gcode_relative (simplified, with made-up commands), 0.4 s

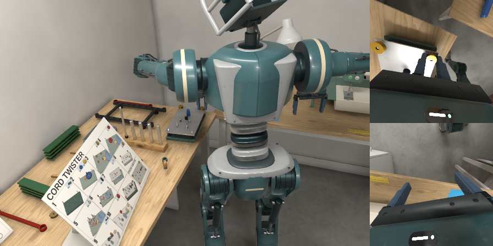R 274 -332 111, 0 0 -100, 0 100 0, 110. L 455 139 64, 0 0 -100, -28 -96 0, 25. Base. Camera -903 210 869, 84 2 -55, -3 -100 -7

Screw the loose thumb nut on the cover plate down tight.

T2 G91 G1 X0.0 Y0.0 Z0.0 A0.0 B0.0 C-0.2 S39.7
